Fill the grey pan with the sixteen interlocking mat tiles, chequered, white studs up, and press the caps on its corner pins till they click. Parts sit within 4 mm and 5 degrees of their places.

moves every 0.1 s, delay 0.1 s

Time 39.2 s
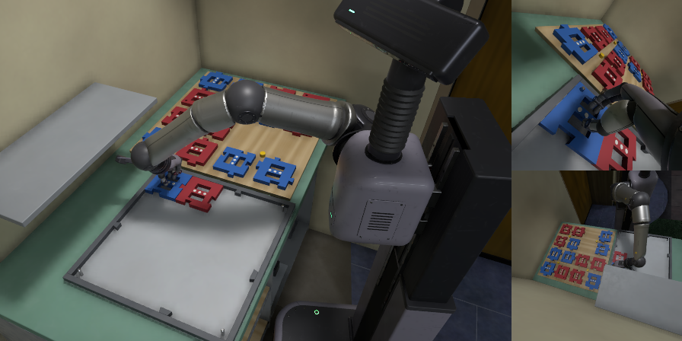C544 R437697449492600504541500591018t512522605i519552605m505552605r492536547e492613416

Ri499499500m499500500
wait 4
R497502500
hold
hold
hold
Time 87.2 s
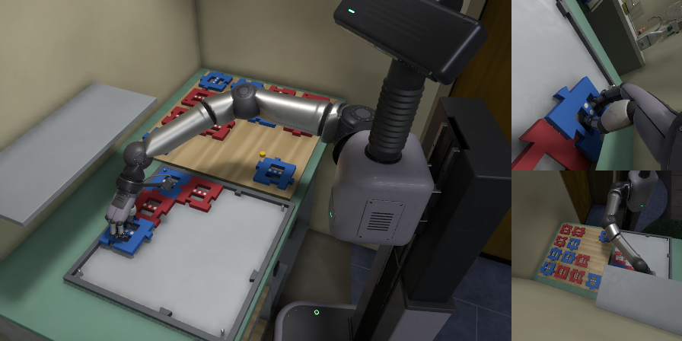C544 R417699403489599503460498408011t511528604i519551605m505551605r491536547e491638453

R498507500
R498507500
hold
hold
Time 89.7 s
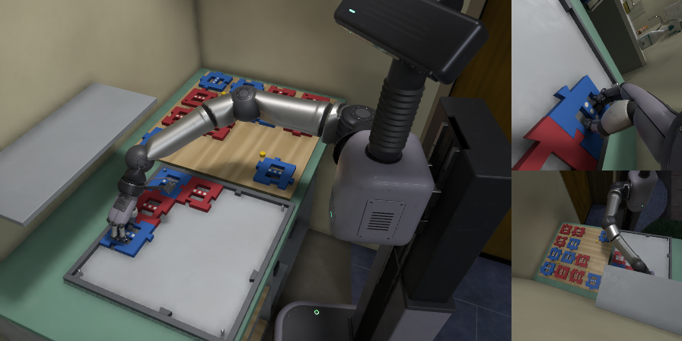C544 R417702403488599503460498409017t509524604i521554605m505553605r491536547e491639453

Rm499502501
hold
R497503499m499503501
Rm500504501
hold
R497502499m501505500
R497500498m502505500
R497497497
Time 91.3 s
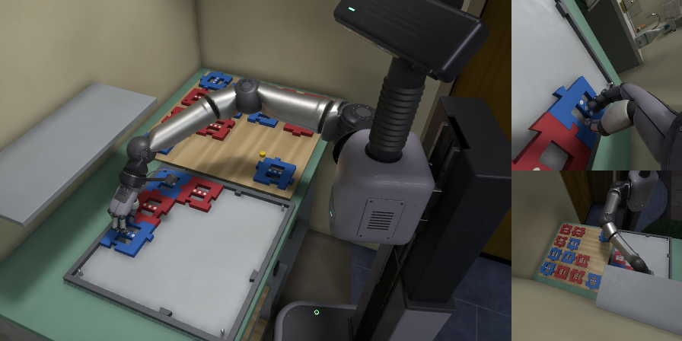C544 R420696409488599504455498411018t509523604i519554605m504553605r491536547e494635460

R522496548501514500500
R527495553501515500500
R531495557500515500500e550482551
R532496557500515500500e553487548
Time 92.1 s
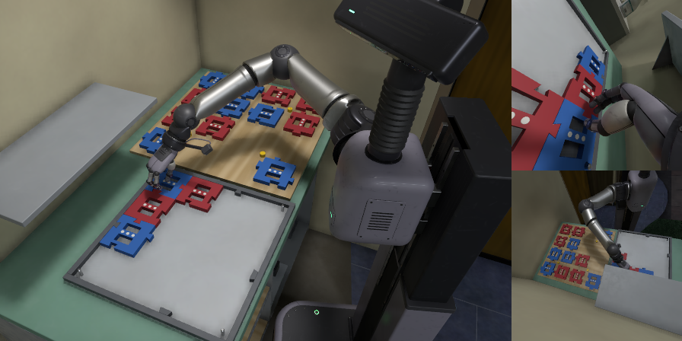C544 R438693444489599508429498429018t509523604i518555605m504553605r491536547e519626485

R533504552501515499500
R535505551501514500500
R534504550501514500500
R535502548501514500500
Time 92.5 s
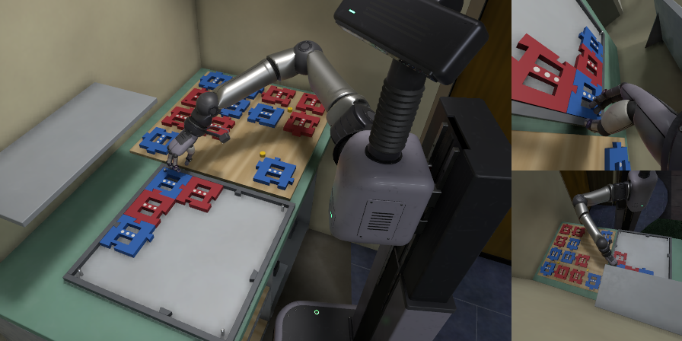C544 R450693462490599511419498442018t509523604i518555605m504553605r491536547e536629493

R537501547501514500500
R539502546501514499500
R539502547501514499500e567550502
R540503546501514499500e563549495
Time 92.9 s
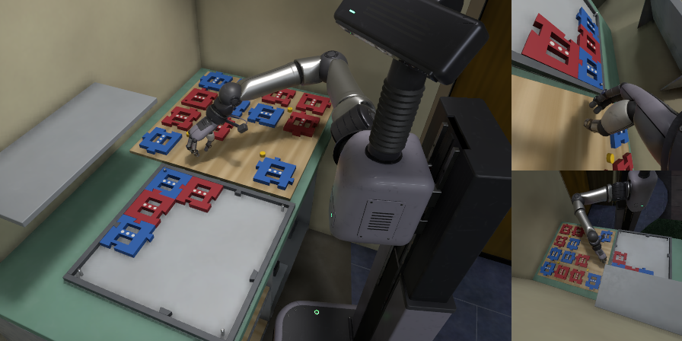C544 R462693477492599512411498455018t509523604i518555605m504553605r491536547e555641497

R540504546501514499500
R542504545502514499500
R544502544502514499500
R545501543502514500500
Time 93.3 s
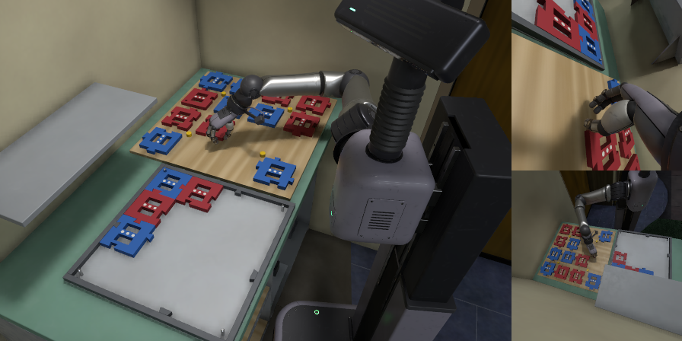C544 R476694492494599515405499470018t509523604i518555605m504553605r491536547e572653493

R545500543501514500500
R545500542501514499500
R546499541501513499500
R546500540501513499500e533518476
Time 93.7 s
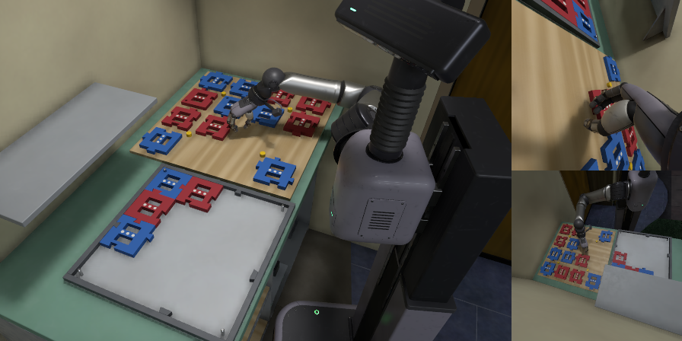C544 R492693506496599516401499485018t509523604i518555605m504553605r491536547e584661487

R546501540501513499500e530517477
R547502540501514499500
R549503540501514499500
R550501539501514499500
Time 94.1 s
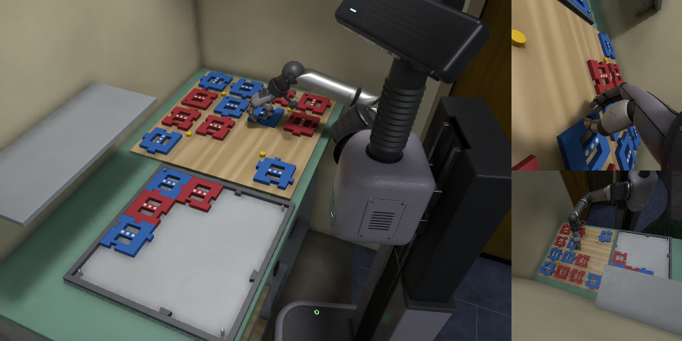C544 R505693518499599517400499498018t509523604i518555605m504553605r491536547e591664482

R552500537501514499500e521507480
R552499535501514499500e518506481
R553498533501514499500e517505482
R553499532501514499500e515503484
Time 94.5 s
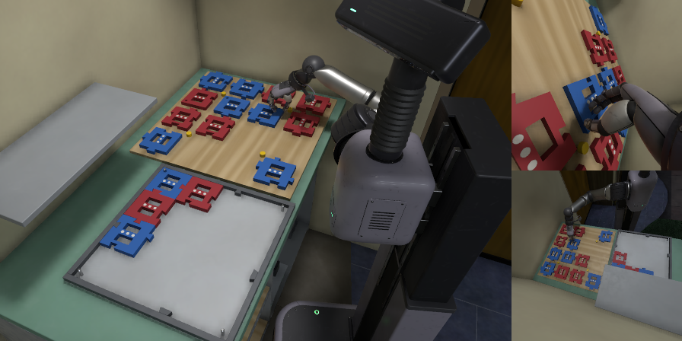C544 R525693532502598518401500516018t509523604i518555605m504553605r491536547e599666474

R553500533501514499500e512501487
R552502532501513499500e510500490
R549504530501512499500e507500493
R542505525501511499500
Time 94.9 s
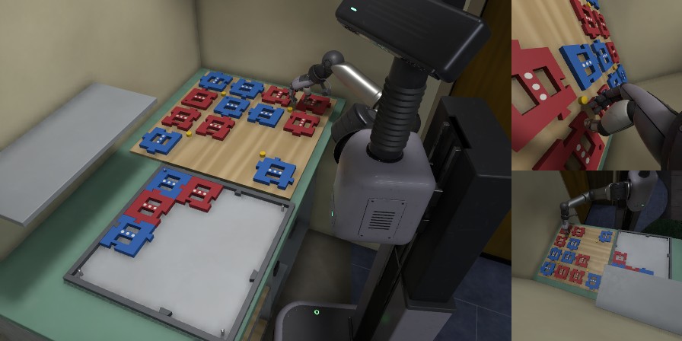C544 R542693543505598518405500530018t509523604i518555605m504553605r491536547e603667471

R534504519501509500500
R523503513501507500500
R513504506
hold
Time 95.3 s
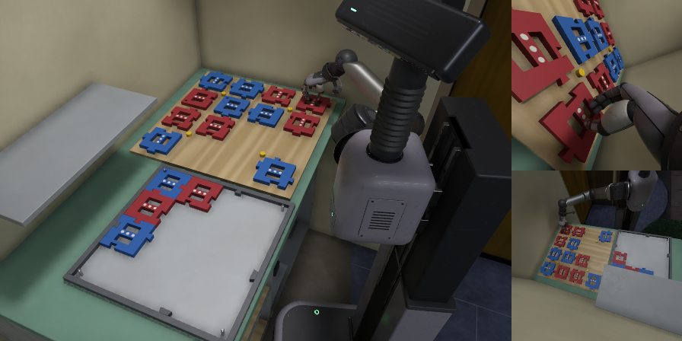C544 R552694548507598518408499538018t509523604i518555605m504553605r491536547e604667469

R500503500
hold
R498502499
hold
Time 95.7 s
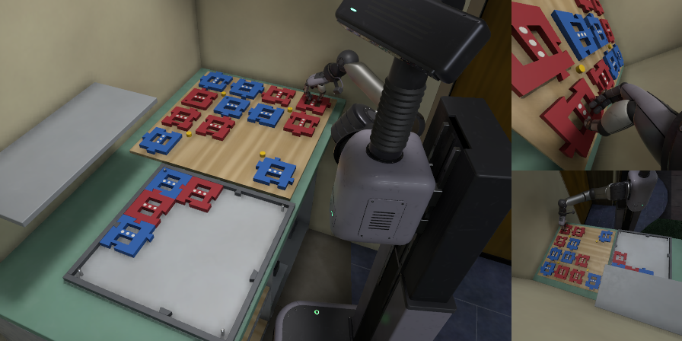C544 R552695549507598518408499539018t509523604i518555605m504553605r491536547e604667469

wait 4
R499499498
hold
hold
R499500498
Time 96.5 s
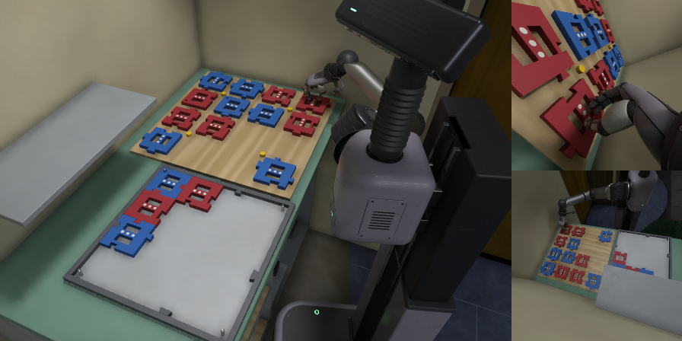C544 R552695548507598518408499539018t509523604i518555605m504553605r491536547e605667469

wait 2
R497504499499500499500
R496508499
R496511499
R497512498
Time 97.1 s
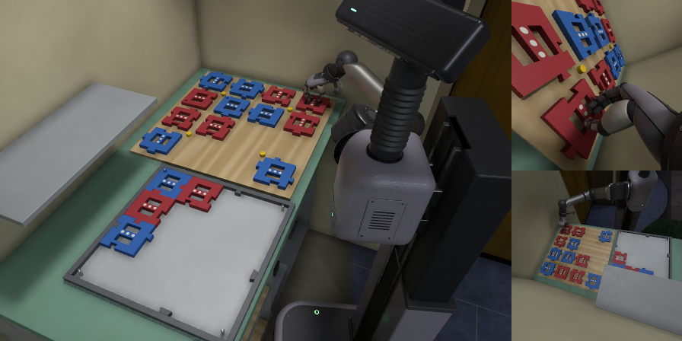C544 R552696548508598517408500538018t509523604i518555605m504553605r491536547e604666469

R499511497
R499509497
hold
hold
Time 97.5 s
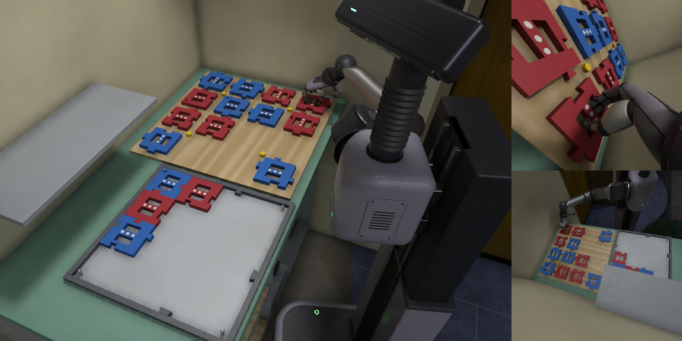C544 R552699548508598517408500538018t509523604i518555605m503553605r491536547e604667469

Rm500501500
hold
R499502499m500502500
Rm500502501
Rt504505500i502495500m502496500r501498509
R498502499m502496500
Ri501495500m501498500
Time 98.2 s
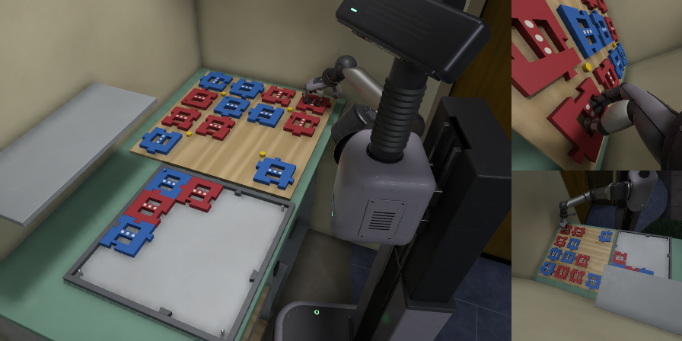C544 R552699548507598517408500539013t511526604i520552606m505551605r492534554e604667469

Ri500498499
Rt501509497i499496498m500497498r500500499
Rt502515495i499493497m500494497r500500497
Rt502516495m500493497
Rt502516495i499492498r500500498
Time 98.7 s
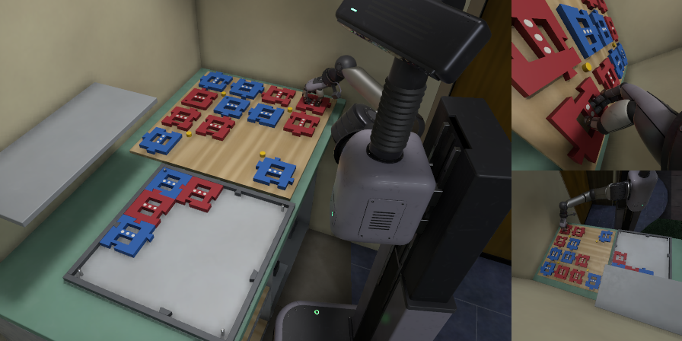C544 R552700548507598517408500539011t512527604i520551605m505551605r492534553e604667469

Rm500493497r500500498
R498497498r500500498e497502502
R498493498i498492497r500500498
R498486498
R497481498r500500498
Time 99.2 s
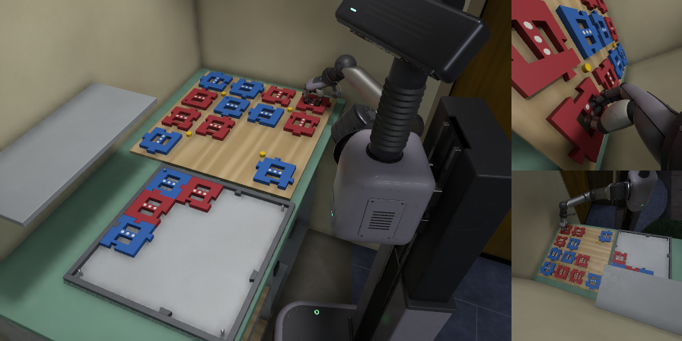C544 R552698548508598517408500539011t512527604i520550605m505551605r492534550e604668469

R491483495500498500500
R482486491500496500500
R471490484500494500500r500501498e495499506
R463491478500492500500e493500507
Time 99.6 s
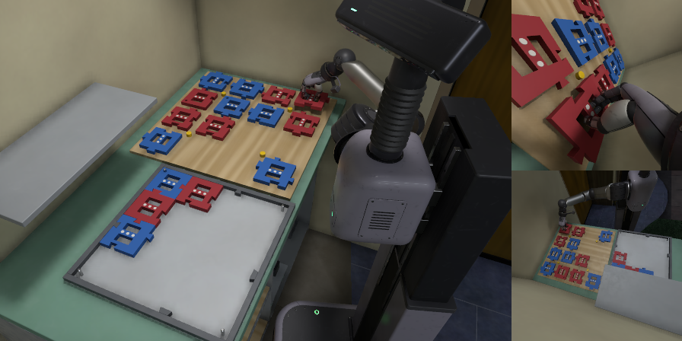C544 R547693546507598517406500535011t512527604i520551605m505551605r492534548e604666470

R455491472500490500500e492501508
R450492468500488500500e491499510
R448494466500488500500r499501499e490499511
R448497464500487500500e489499511
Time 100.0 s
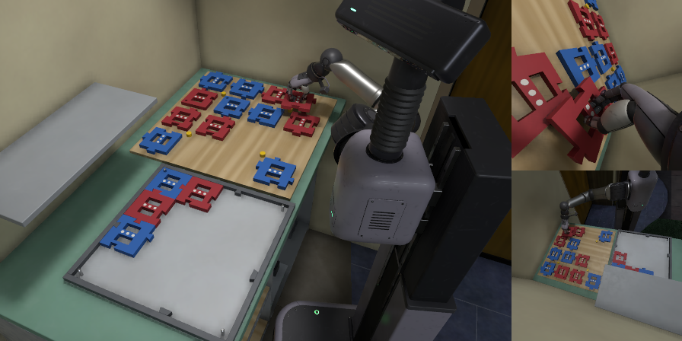C544 R532690537505598518403500524011t512527604i520550605m505551605r492535547e601665473

R449498463500488500500e488499511
R449498462500488500500e487498512
R451499461500488500500e487498512
R452501460500487500500e486497512
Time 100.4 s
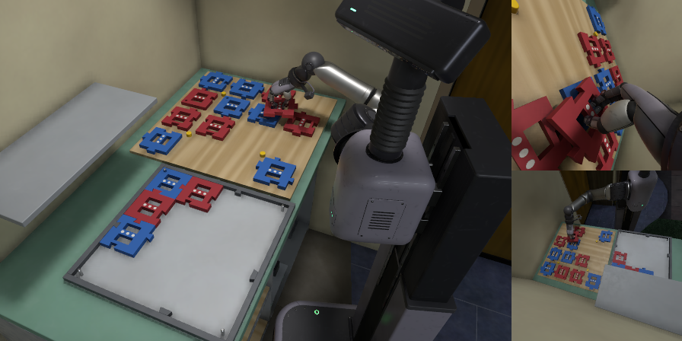C544 R516689525502598519401500511011t512527604i519550605m505551605r491536546e597664478

R453502460500487500500e485496513
R452502460500488500500e482495514
R452502459500488500500
R452502457500488500500
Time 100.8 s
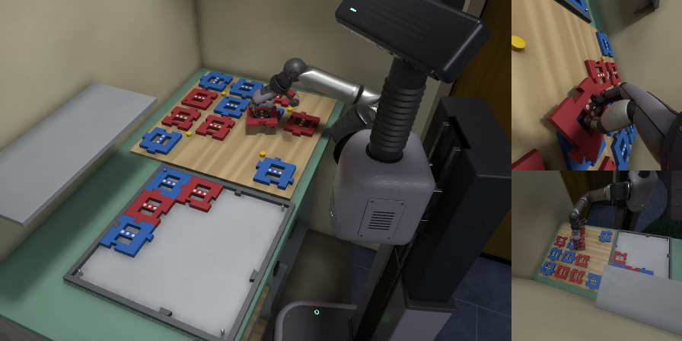C544 R501690513500598519400501497011t512527604i519550605m505551605r491536546e590662483

R452501456500488500500
R453500456500488500500
R454500456500488500500
R455500456500488500500
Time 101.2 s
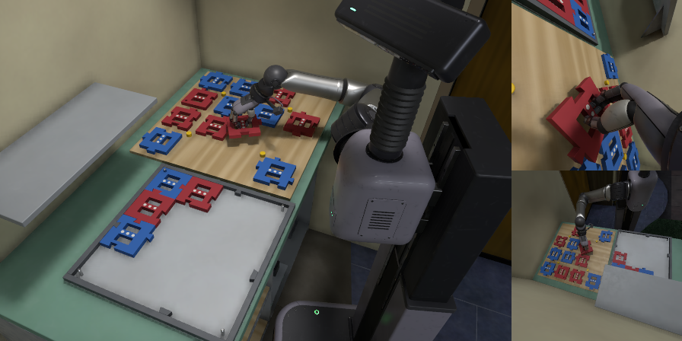C544 R486690499498598519401501483011t512527604i519550605m505551605r491536546e580656490

R456500457500488500500
R456500457499488500500
R457500456499488500500t501516494i499493497
R457499454500488500500
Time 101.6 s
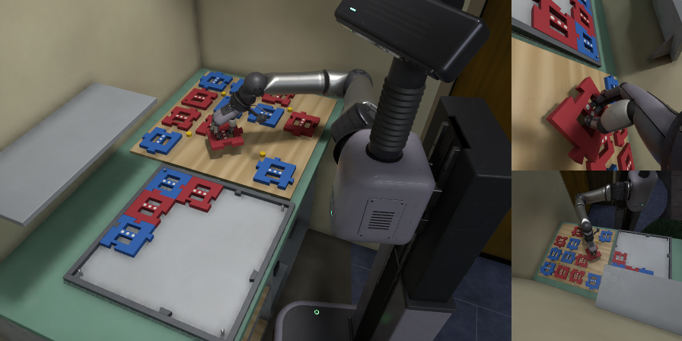C544 R472690485495598518405501470011t512527604i519550605m505551605r491536546e566647495

R458499452500488501500
R459500451500488501500
R460501450500488500500
R460501449500488500500
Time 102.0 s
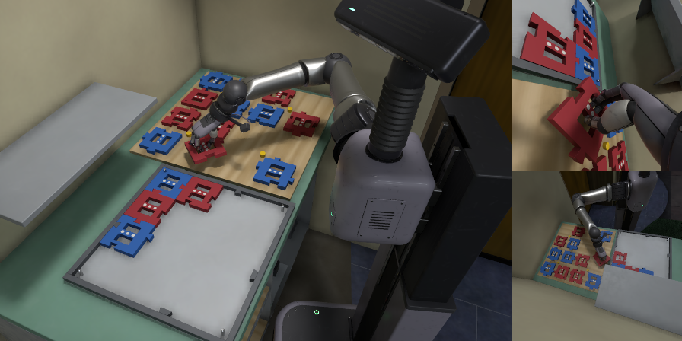C544 R459689470493598518410501457011t511527604i520551605m505551605r491536546e549636496

R460502448500488500500
R461503448500488500500
R463504448500488500500
R465503449500488501500
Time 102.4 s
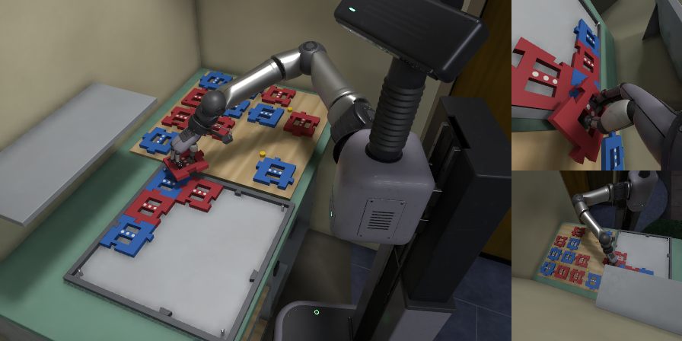C544 R446690454491598517416501445011t511528604i520551605m505551605r491536546e530626491

R466503449499488501500
R466502448499488501500
R466502447500488500500e465498476
R466501445500488500500e466501474
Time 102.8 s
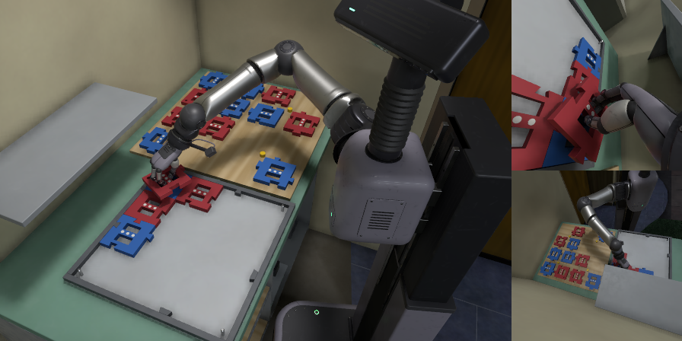C544 R437690439488598515423501436011t511528604i520551605m505551605r491536546e518623484

R468501444500488500500e468504472
R469501444500487500500e470505471
R470502444500487500500e472507469
R470502443500487501500e473509468
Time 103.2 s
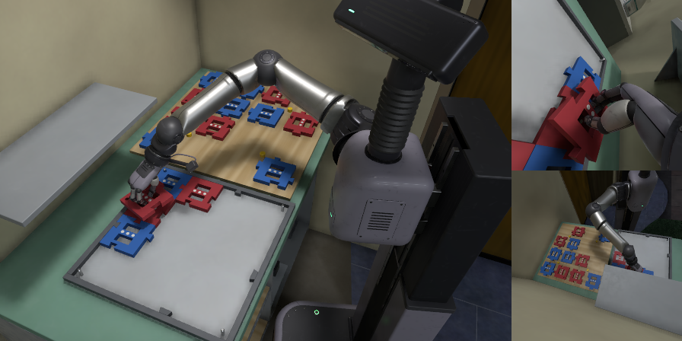C544 R427690421487598513433501426011t511528604i520551605m505551605r491536546e505625472

R471502443500488501500e474512466
R471502443500488501500
R472503444500487500500
R472504445500487500500
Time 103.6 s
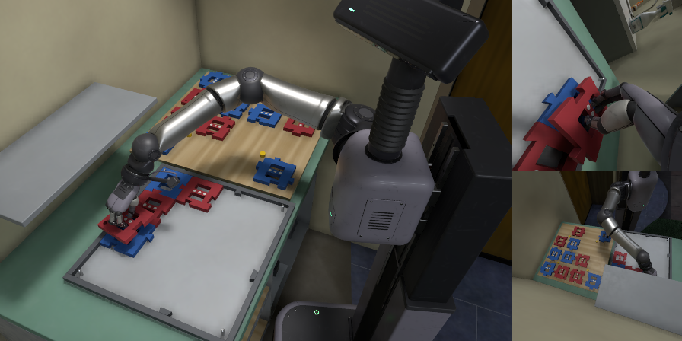C544 R416691401485598511446501416011t511528604i520551605m505551605r491536546e492631454

R472504447500488500500
R473505451500489501500
R477506458500491501500
R482507467500493501500
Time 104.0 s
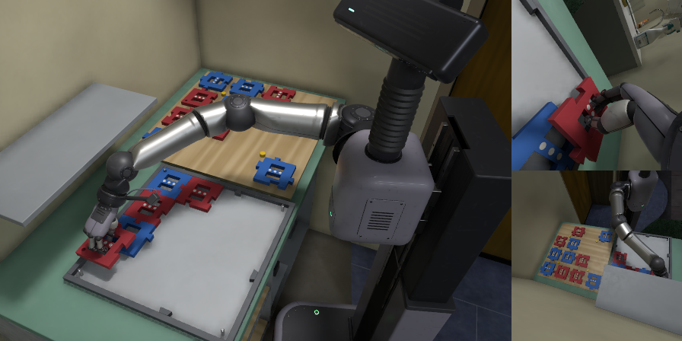C544 R409692385484598509457501410011t511528604i520551605m505551605r491536546e486638435

R489507479
R493507488t501515495i500493498m499492497
R496507495
R497506497
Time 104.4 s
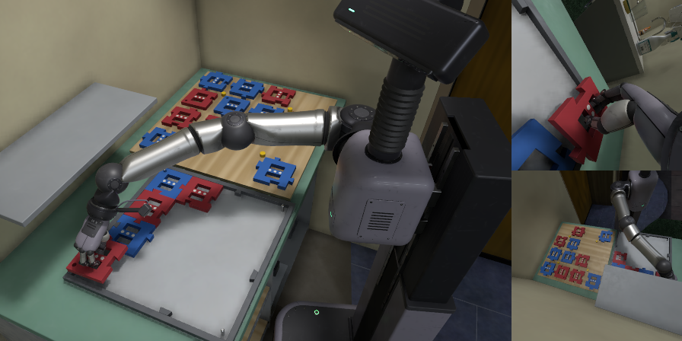C544 R407693380483598508460501408011t511528604i520551605m505551605r491536546e486641428

hold
R496503499
hold
hold
R497502499499501502500
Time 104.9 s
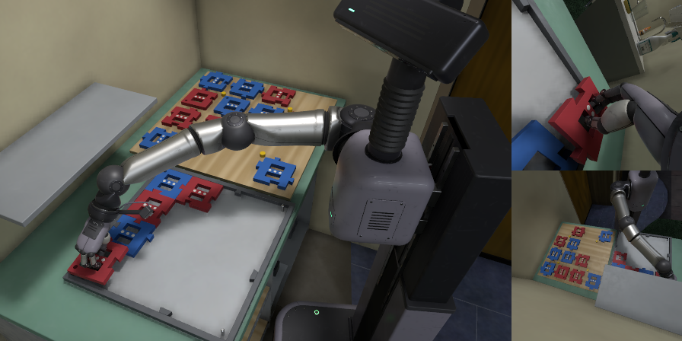C544 R408694379483598508460501408011t511527604i521550605m505551605r491536546e486641428

R500502499498502504500
R501501500498503505500
R502501500498503505500
R500502500
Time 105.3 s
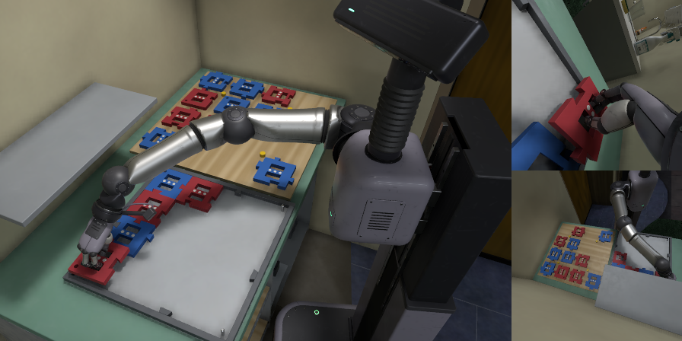C544 R408694380478597507458497409011t511527604i521550605m505551605r491536546e486639434

R499503499499501502500
R498503499t503515494i498494498
hold
hold
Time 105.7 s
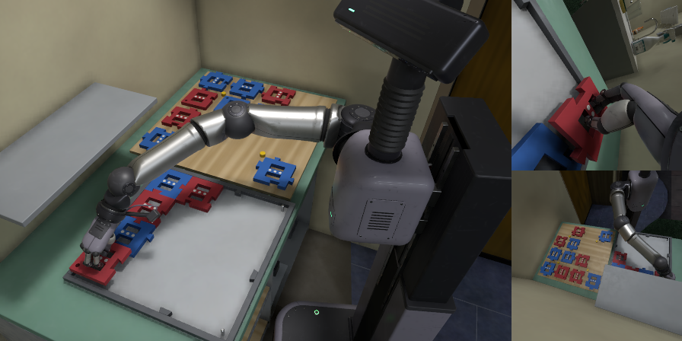C544 R409695380476597506457495410011t511527604i520551605m505551605r491536546e486639436

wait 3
R496502499
hold
R497503499
hold
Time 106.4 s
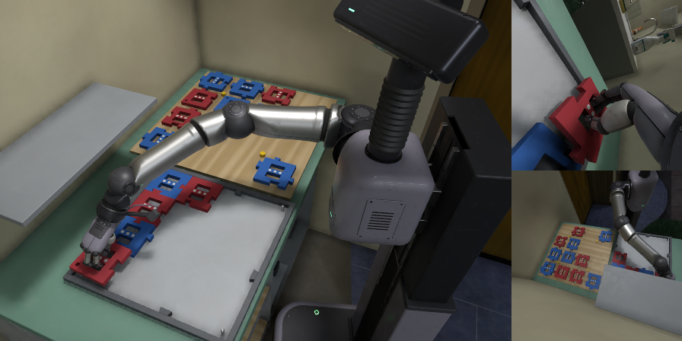C544 R409695380476597506457495410011t512528603i520551605m505551605r491536546e486639435

hold
hold
R496502500500498500500
R496502500499496500500
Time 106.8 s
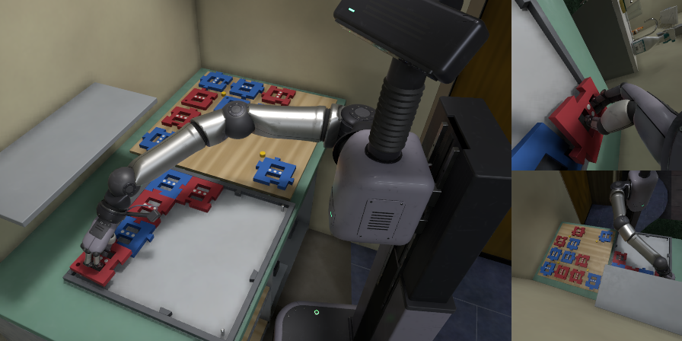C544 R409695380476597506457495410011t512528603i520551605m505551605r491536546e486639436

R495502500499496500500
R495501499499496500500
R495501498500497500500t501514495i499493498m500491496
R496502498
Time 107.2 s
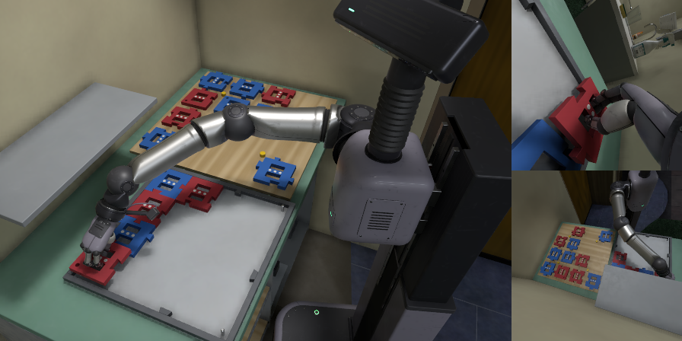C544 R409695380476597504462494408011t512528603i520551605m505551605r491536546e486641435

hold
hold
hold
R497502499500501500500
R497503499
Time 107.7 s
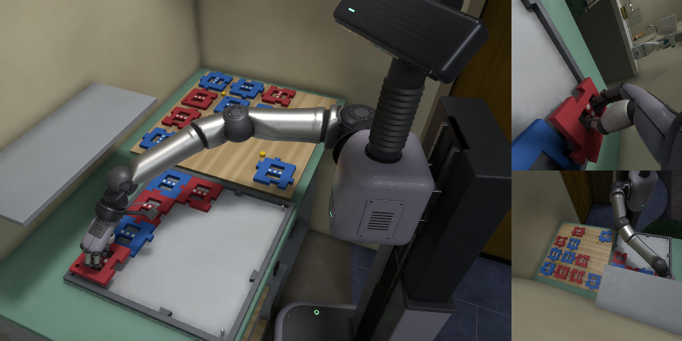C544 R408695380476597504462494408011t512528603i520551605m505551605r491536546e486641435

R496505499
R496506499500501500500
R496507499
hold
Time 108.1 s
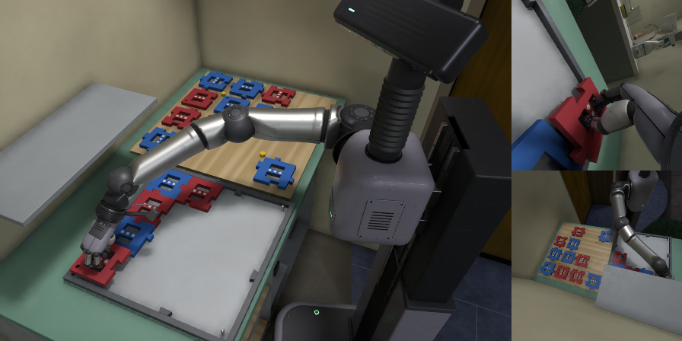C544 R408696380476597504461494408011t512528603i520551605m505551605r491536546e486641435

R497504499
hold
hold
R497502498
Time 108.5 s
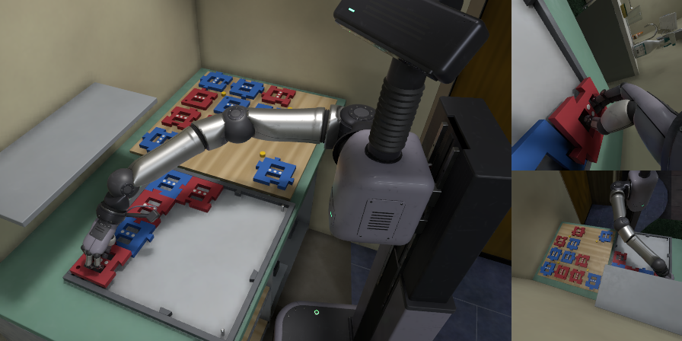C544 R408697380476597504461494408011t512528603i520551605m505551605r491536546e486642435

hold
R497503498
Re501499512
hold
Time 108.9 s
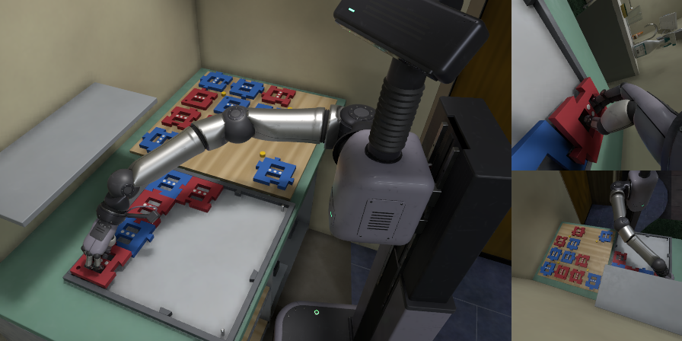C544 R409697380476597504461494408011t512528603i520551605m505551605r491536546e486642435

hold
hold
hold
R497502499
hold
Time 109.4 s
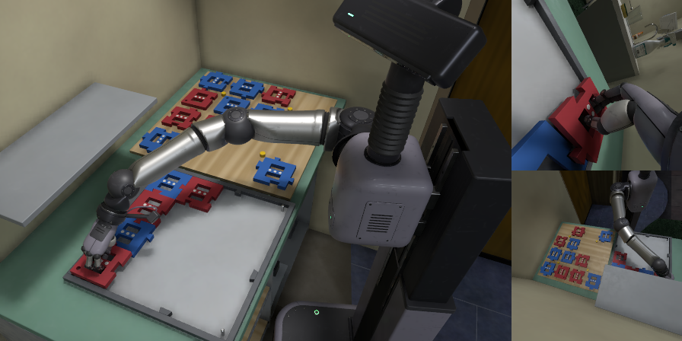C544 R409698380476597504461494408011t512528603i520551605m505551605r491536546e486643435

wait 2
R496502499
hold
R496503499
R496504499
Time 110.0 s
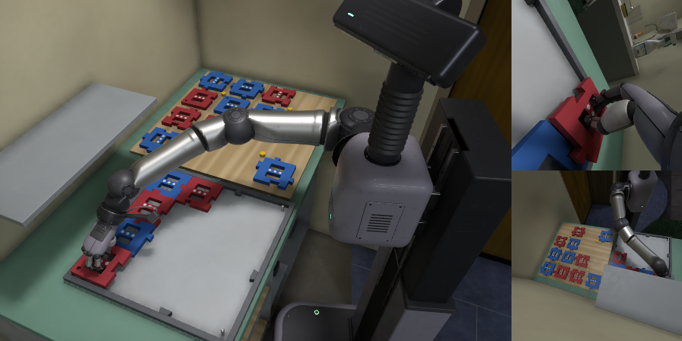C544 R409698380476597504461494408011t512528603i520551605m505551605r491536546e486643435

R497505499
R497505499
hold
R497503499
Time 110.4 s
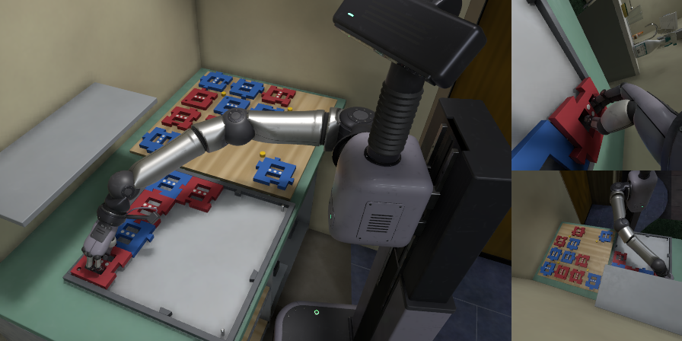C544 R409699380476597504461494408011t512528603i520551605m505551605r491536546e486644435

hold
hold
R496503499499500499500
R496504499
